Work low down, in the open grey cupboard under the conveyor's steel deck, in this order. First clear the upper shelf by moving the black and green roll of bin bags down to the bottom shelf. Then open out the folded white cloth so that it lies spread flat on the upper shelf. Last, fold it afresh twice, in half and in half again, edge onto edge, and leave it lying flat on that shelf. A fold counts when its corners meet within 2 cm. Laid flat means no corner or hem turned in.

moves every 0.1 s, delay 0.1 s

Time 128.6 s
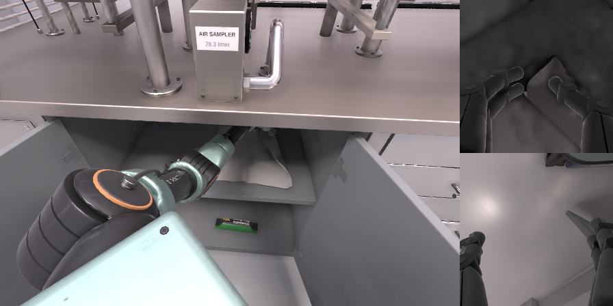C544 R593666230500600500435500576126t500425646i512574647m488574647e535632181 L539646439528579554578514439029t500523645i512477647m488477647e480602340 E550544

L503499497502500502500t500495500i500505500m500505500
L503499497502500502500t500495500i500505500m500505500
L503499497502500503500t500496500i500505500m500505500
L503499497503500503500t500496500i500505500m500505500
L503499497503500504500t500496500i500505500m500505500
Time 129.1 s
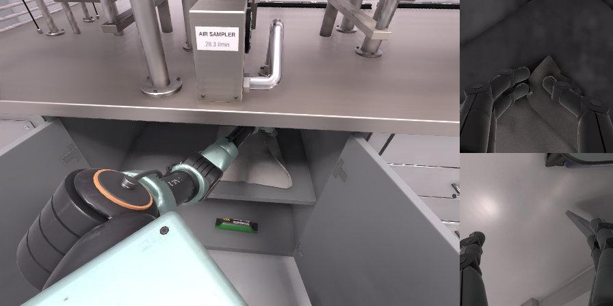C544 R593666230500600500435500576126t500425646i512574647m488574647e535632181 L540646438525579557577519440015t500516645i512484647m488484647e482603339 E550544

L502500497503500504500t500496500i500505500m500505500
L502499498503499503500t500496500i500505500m500505500
Lt500496500i500505500m500506500
Lt500496501i500505500m500506500
Lt500496501i500505500m500506500
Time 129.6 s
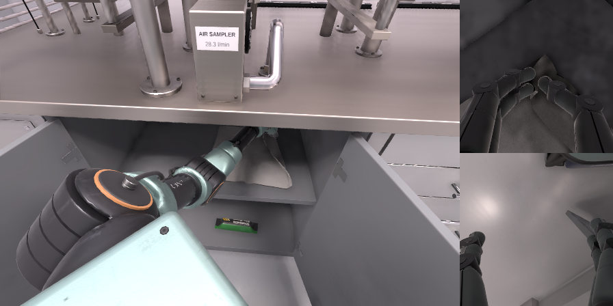C544 R593666230500600500435500576126t500425646i512574647m488574647e535632181 L541646437521577560577525441002t500510645i512492647m488491647e483605337 E550544

Lt500495500i500506500m500507499
Lt500494500i500506500m500507499
Lt500493500i500505500m500508499
Lt500495498i500504499m500506498
Lt500485492i500511494m500514493
